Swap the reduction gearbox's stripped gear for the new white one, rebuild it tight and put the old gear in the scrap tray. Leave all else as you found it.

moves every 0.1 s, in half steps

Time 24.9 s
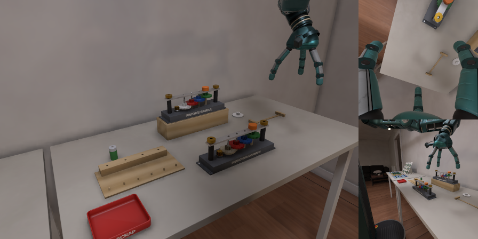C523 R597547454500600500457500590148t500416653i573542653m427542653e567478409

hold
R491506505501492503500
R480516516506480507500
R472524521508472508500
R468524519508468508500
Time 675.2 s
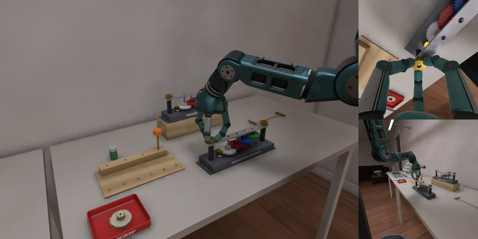C523 R518584415500600500560500420019t500484650i517510651m485509651e586529367

R502496501500554500500m540477462
R503496499500558500500t500531478i458476460m539477463
R503498499500558500500
R503498499500556500500
R501496498500556500500
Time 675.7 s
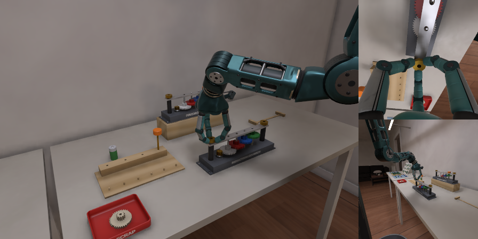C523 R518584415500600500512500401019t500484650i517510651m485509651e581528369

R501496498500556500500
R502498496500556500500
R502498496500556500500
R502498496500556500500
R502498496500556500500
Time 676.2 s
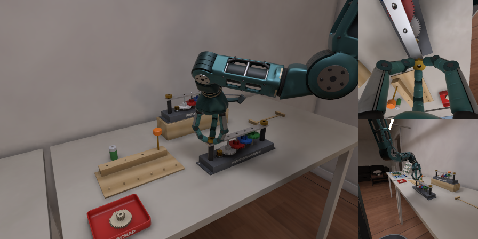C523 R518584415500600500460500409019t500484650i517510651m485509651e573526372

R500498496498556499500
R500498496498556499500
R500498496500556500500
R500498496500552500500
R500498496498532499500
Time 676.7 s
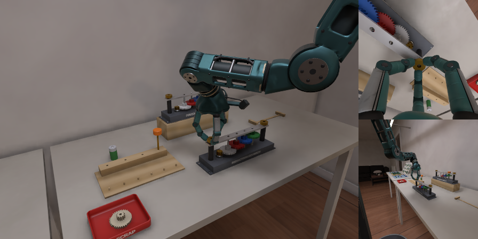C523 R519585415500600501423500436019t500484650i517510651m485509651e565523376

hold
Rt500530479m540479464
Rm540479464
Rt500524485i465480472m532483475
Rt500509496i486492493m513493494
Rt500499500i500500501m500500501
Rt500499500i501500500m499500500
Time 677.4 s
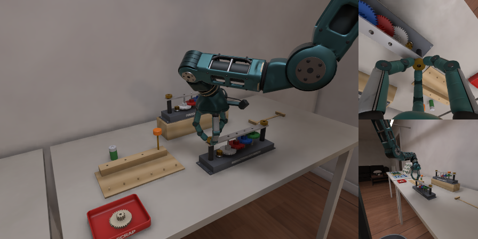C523 R518584415500600500420500440023t500481651i518510652m483510652e564523377

Rt500499499i501501499m499500499
Rt500499499i501501499m499500499
R499500497i502501499
Ri501501500
R501500498500494500500m500500499
R500500500500462500500
R500500500500428500500
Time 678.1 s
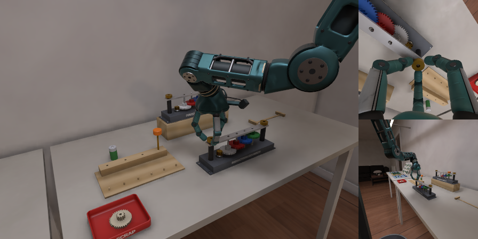C523 R518584415500600500428500431027t500479650i520512651m482511651e565524375

R500500500500414500500
R502500501499410502500
R500500500501410503500
R500500500502410501500
R500500500500410500500
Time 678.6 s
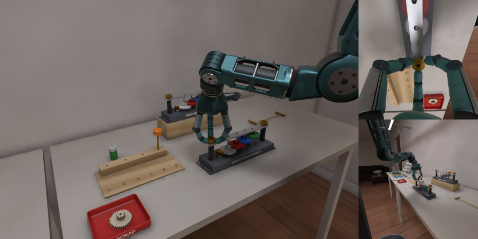C523 R518584415501600500502500400027t500479650i520512651m482511651e578527370

R500500500499412502500
R502500501499412502500t500501500
R502500501502416501500
R502500501502446501500
hold
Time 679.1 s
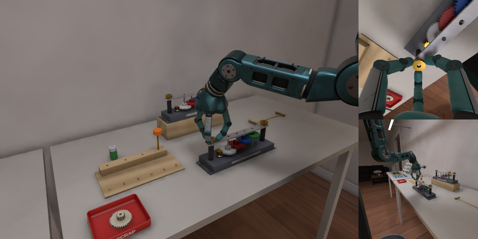C523 R518584415500600500568500427027t500480650i520512652m481511651e586529367

R500500500
Rt500497503i499500501m497502502
Rt500500503i498499501
R502500501500504500500t500501502i497498501
R502500501500522500500t500504500i496498500
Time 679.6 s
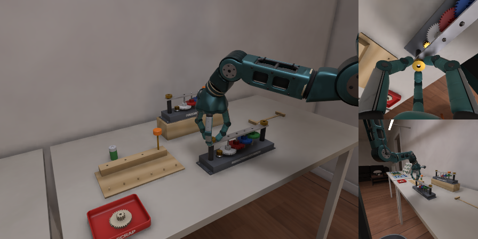C523 R519584415500600500567500425028t500480653i518511653m479512652e586529367

R500500500500544500500t500509496i489494495m511493495
R498500499500554500500t500525486i471483479m531482480
R499500497500556500500t500532478i462478467m538478469
R501498498500556500500t500532479i462478466
R501498498500558500500m535480472
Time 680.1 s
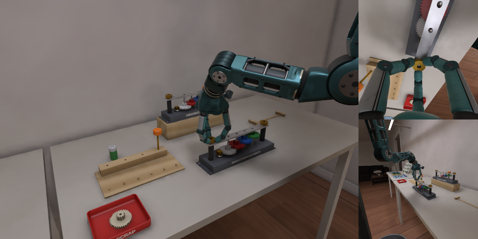C523 R518585415500600500522500403019t500483651i516510651m484509650e582528368

R501498498500558500500t500530480i462478467m534481473
R501498498500556500500t500529481i464479469m533481474
R501498498500556500500i464479470
R501498498500556500500
R501498498498556499500t500528482i464478469m532482475
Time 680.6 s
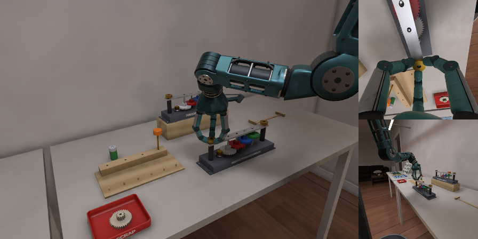C523 R518585415500600500470500405019t500483651i517510651m484509650e575527371

R501498498498556499500
R499498497500556500500t500525485i467480474m529484479
R499498497500556500500t500528482i464478469m532482475
R499498497500556500500i464478469m532482475
R499498497500552500500i464478469m533482475
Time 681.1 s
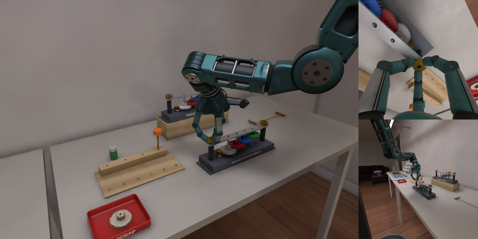C523 R519585415500600501426500433019t500483651i516510651m484509650e566524375

R497498497498532499500i464478469m533482475
R497498497498512499500i464478469m532482475
Ri464478469m532483475
Rt501528482i464478469m532483475
Rt500522488i471482479m526486483
Rt500508497i489493495m510495496
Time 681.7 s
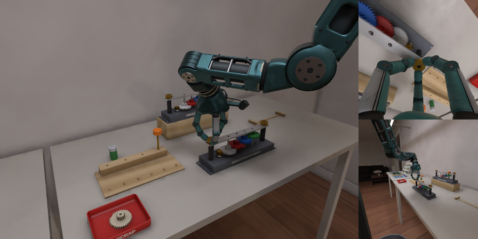C523 R519585415501600500419501441020t500483651i517510652m484509650e564523377

Rt500499500i500500501m500500501
Ri501500500m499500500
Rt500499499i501501499m499501499
Rt500499499i501501499m499501499
Rt500499499i502501499m498501499
Rt500499499i502501500
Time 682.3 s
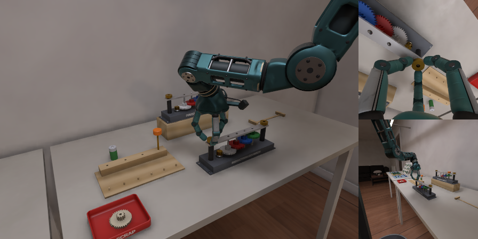C523 R518584415500600500420500440027t500478652i519511652m481511650e564523377

R500498500500492500500m499500500
R500498500500462500500m501499500
R500500500500430500500
R502500501500414500500
R502500501499410502500
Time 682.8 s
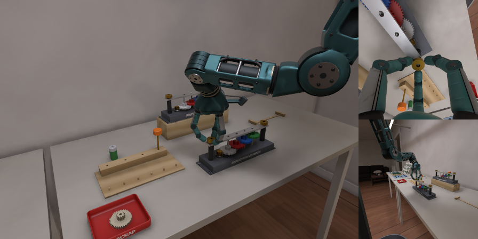C523 R518584415501600500453500412028t500478651i520512652m482511650e570525373

R502500501501408503500
R500500500502410501500t500501500
R500500500500410500500t500500501m499500500
R502500501500410500500
R502500501499410502500t500498500i501501500m498501501
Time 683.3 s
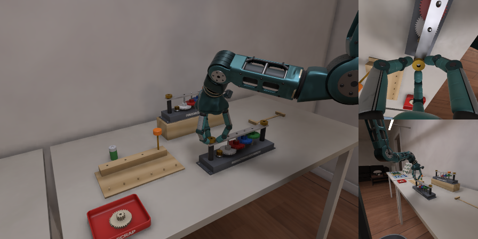C523 R518584415501600500535499406028t500478652i520512652m481511650e583528368

R500500500501418503500t500498500
R499500502501448503500t500497501i502501501m497502502
hold
R502500501500496500500
Rt500502500i498499500m501499500
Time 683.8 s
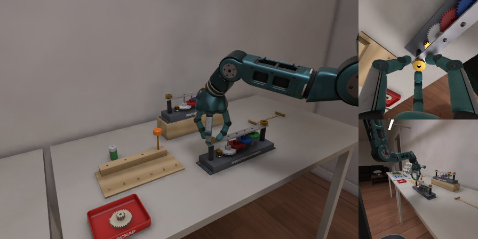C523 R518584415500600500569500428034t500475652i522513653m479512652e586529367

Rt500505500i495497500m504498500
R500500500t500505500
Rt500505500i495497500m504498500
Rt500501500i498499500m501500500
Rt500509496i488493493m512493494
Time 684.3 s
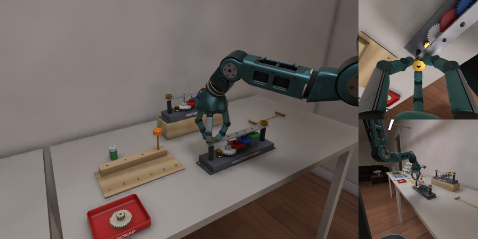C523 R518584415500600500569500428025t500480653i518510653m481511653e586529367

Rt500519489i475486483m525486484
Rt500524485i468482476m531482477
R500498500500504500500t500524485m531482477
R500498500500524500500t500526484i465480472m533481474
R502498501500544500500t500528482i463479469m535480471
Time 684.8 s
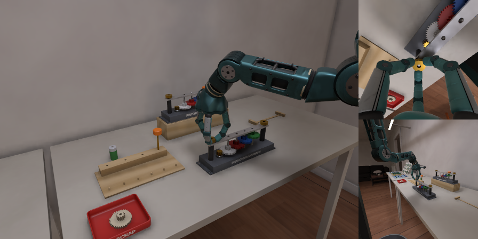C523 R518585415500600500560500420020t500483651i517510652m484509651e586529367

R503498499500554500500i462478468m535480471
R503498499500556500500
R503498499500556500500
R501498498500556500500i463479468
R501498498500558500500
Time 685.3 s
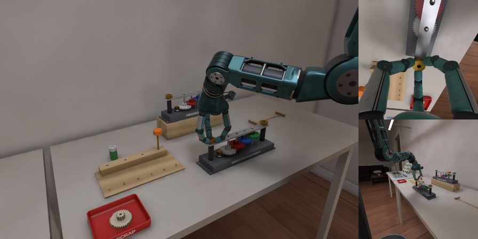C523 R518585415500600500512500401019t500483651i517510652m484509651e581528369

R501498498500558500500
R501498498501556498500
R501498498501556498500
R501498498500556500500
R501498498500556500500
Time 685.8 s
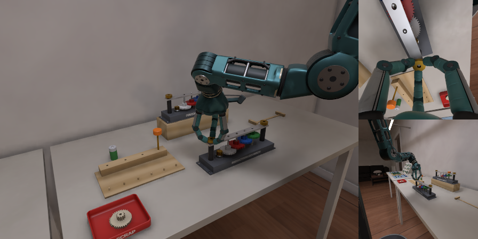C523 R518585415500600500460500409019t500483650i517510651m484509651e573526372

R499498497500554500500
R500498496498556499500
R499498497498556499500
R499498497500552500500
R499498497500532500500
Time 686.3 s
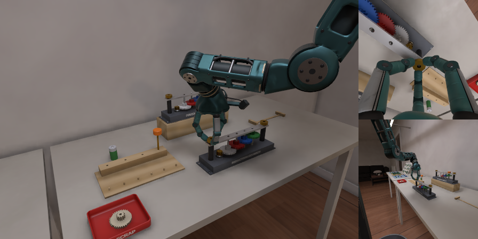C523 R519585415500600501421501439019t500483650i517510651m484509651e565523376

hold
hold
Rt500521488i470482478m528485480
Rt500507497i489493495m511494495
Rt500499500i500500501m500500501
Rt500499500i501500500m499500500
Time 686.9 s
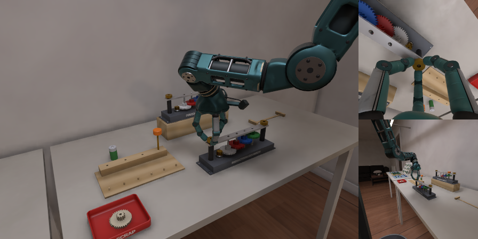C523 R519584415501600500420501440023t500481651i518510653m483510652e564523377

Rt500499499i501501499m499501499
R499500497t500499499i501501499m499501499
Rt500498499i502501499m498501499
hold
R500500500500494500500
